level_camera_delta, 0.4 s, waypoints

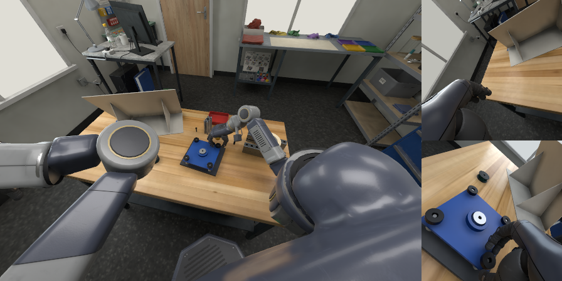R 36 572 455, 0 100 0, -97 0 23, 32, tips 15 23 124, 24 70 125, 7 70 125, -10 40 60, -22 40 54. L -454 317 163, 0 100 0, 50 0 -86, 96, tips 15 12 123, 21 -106 124, 4 -106 125, -13 -107 122, -28 -104 102. Base. Head -30 50. Camera 1437, 0 76 65, 100 0 0

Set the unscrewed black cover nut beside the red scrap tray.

R500499501500605500499t500500500i500500500m500500500r500500504l500500504 L499500500 B500500500
